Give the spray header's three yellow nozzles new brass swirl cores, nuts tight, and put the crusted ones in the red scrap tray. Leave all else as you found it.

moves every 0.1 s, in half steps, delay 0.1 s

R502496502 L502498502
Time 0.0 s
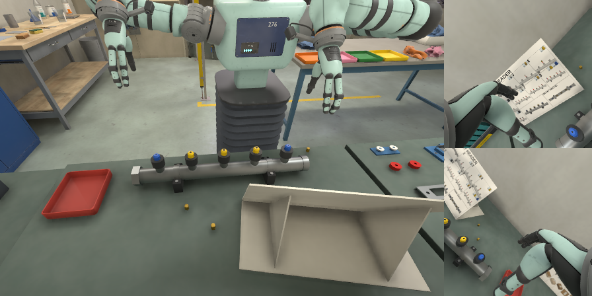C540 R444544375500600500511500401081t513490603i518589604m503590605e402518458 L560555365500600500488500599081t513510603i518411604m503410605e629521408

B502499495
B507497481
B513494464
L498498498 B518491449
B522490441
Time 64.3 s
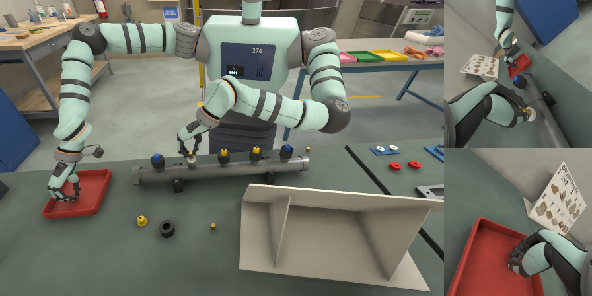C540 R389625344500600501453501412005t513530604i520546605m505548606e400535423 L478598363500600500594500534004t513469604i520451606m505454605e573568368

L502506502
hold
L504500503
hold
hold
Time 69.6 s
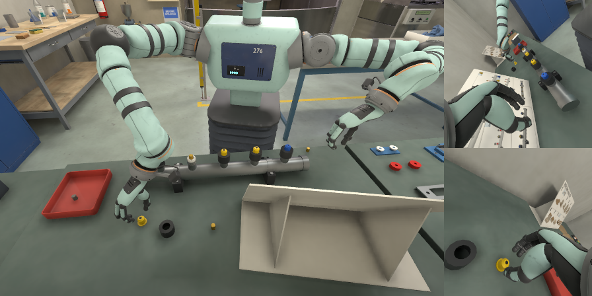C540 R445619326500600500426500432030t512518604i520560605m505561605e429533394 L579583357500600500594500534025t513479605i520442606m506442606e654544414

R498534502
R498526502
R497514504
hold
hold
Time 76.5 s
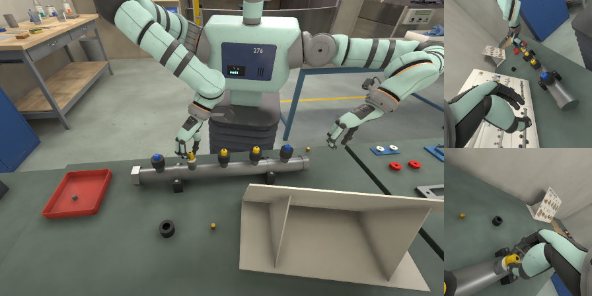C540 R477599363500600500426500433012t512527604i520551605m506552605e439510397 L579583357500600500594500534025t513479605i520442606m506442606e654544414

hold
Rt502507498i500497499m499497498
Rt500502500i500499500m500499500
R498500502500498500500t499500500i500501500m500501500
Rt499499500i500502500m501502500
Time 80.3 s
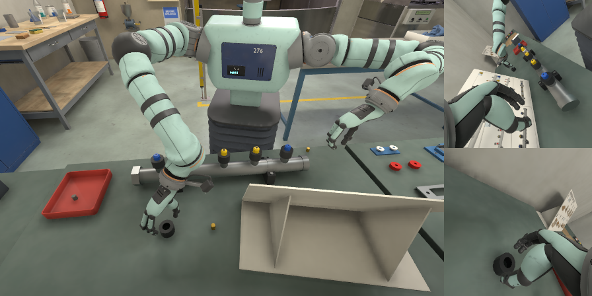C540 R465621319500600501426500433049t513508605i520570605m506571605e445537387 L579583357500600500594500534025t513479605i520442606m506442606e654544414

R500526502
R498514502
hold
hold
R499496504
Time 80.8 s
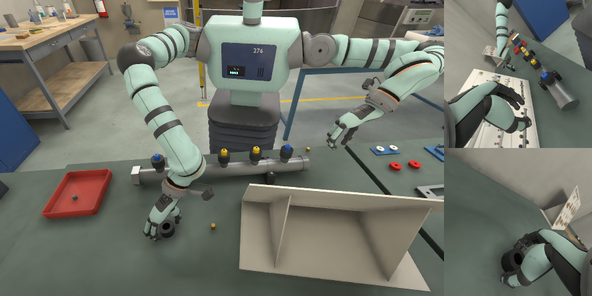C540 R465626319500600500426500433049t513508605i520570605m506571605e446540386 L579583357500600500594500534025t513479605i520442606m506442606e654544414

Rt500503500i500497500m499497500
Rt500508500i500492500m499491500
Rt500512500i500488500m500488500
R498496502498498500500t500511500i500489500m500489500
Rt500504499i500498499m500498499
Rt501507498i499499499m500498498
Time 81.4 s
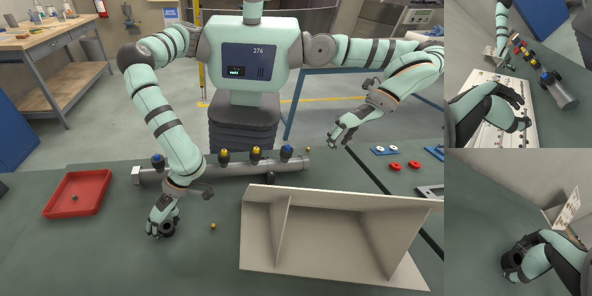C540 R465626319500600500426500432032t512516605i520560606m505561606e446540386 L579583357500600500594500534025t513479605i520442606m506442606e654544414

R500498502500498500500t501509498i499498499
Rt501510498i499495499m500496499
Rm500495499
R497496504t500508499
hold
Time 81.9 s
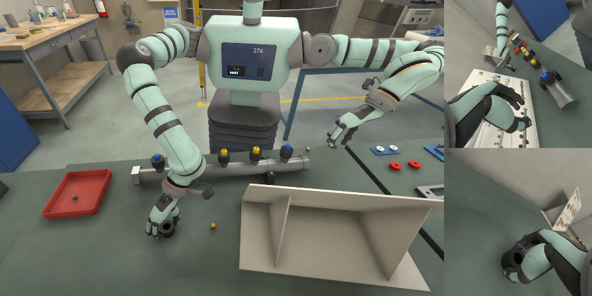C540 R465626319500600500427500432032t513517604i520561605m505562605e446540386 L579583357500600500594500534025t513479605i520442606m506442606e654544414

R498496502500498500500
hold
hold
R499492504500496500500
R499476504500484500500
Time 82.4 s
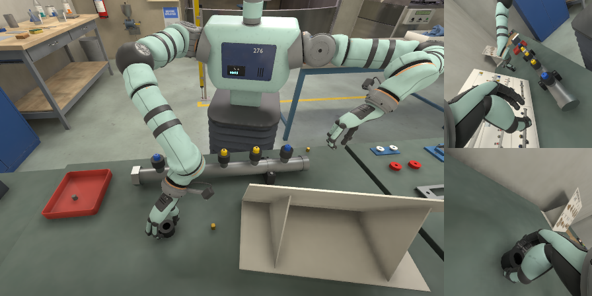C540 R465626319500600500428500431032t513517604i520561605m505561605e445539386 L579583357500600500594500534025t513479605i520442606m506442606e654544414

R499454504500472500500
R497424504500462500500
R497398504500458498500
R500388510500458498500
R505390521500458500500
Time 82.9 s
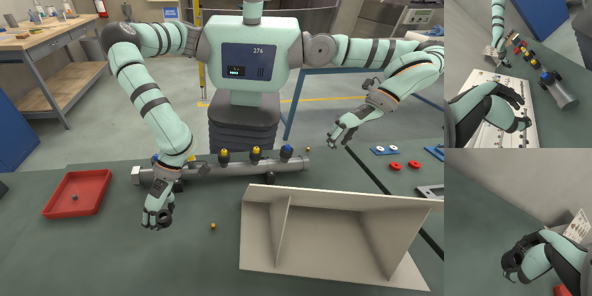C540 R465608320500600500453500412032t513517604i520561605m505561605e434524393 L579583357500600500594500534025t513479605i520442606m506442606e654544414

R509398540502456500500
R516412562502456500500
R521436583502458498500
R524460597502458498500
R527480606502456500500
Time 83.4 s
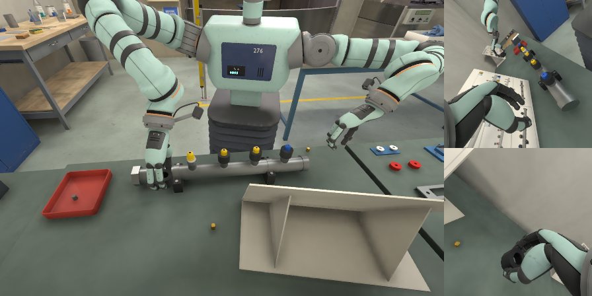C540 R469585335500600499492499400032t513517604i520561605m505561605e421510408 L579583357500600500594500534025t513479605i520442606m506442606e654544414

R528494608502456500500
R529504606502458498500
R526512596502458498500
R517522566504456499500
R509528534504458501500
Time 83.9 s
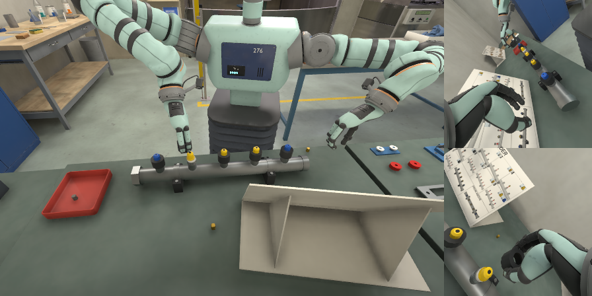C540 R477586361500600499532499405032t513517604i520561605m505561605e412510419 L579583358500600500594500534025t513479605i520442606m506442606e654544414

R502520512502476500500 L500498502
hold
R499500504500498498500
hold
hold
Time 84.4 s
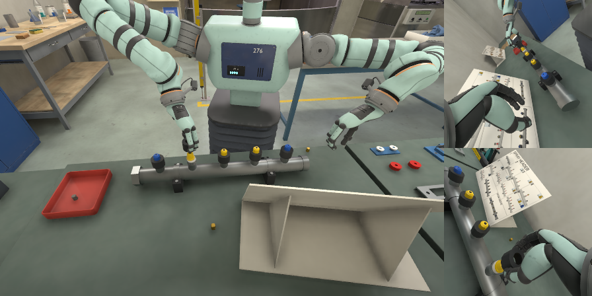C540 R478590364500600500546500411032t513517604i520561605m505561605e410511419 L579583357500600500594500534025t513479605i520442606m506442606e654544414

R500516502
R500536502
R500542502
R500536502
R499526504
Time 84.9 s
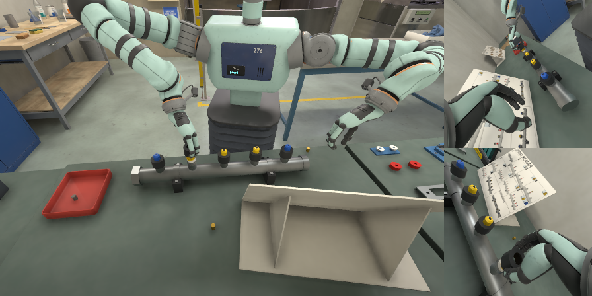C540 R478597364500600500546500411032t513517604i520561605m505561605e410517416 L579583357500600500594500534025t513479605i520442606m506442606e654544414

R499520504
R499516504
R500514502
R498508502
hold
